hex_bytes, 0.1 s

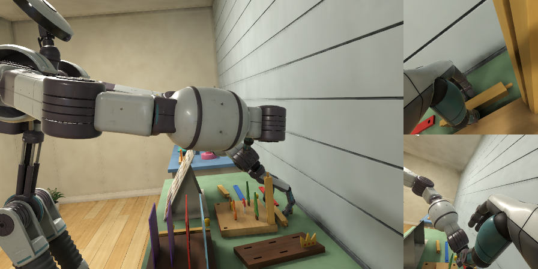R 136 141 1022, -16 68 72, 28 -67 69, 55, tips 22 20 153, 29 96 154, 6 96 154. L 266 467 1220, 0 100 1, -100 0 -5, 32, tips 21 -31 154, 30 -83 154, 6 -83 155. Base. Camera 1252, -1 11 99, 100 9 0

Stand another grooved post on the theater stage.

80080080080080080088E800800800800800800800800800800800800800800800C1C8017D880380080080080081C7FF800800800
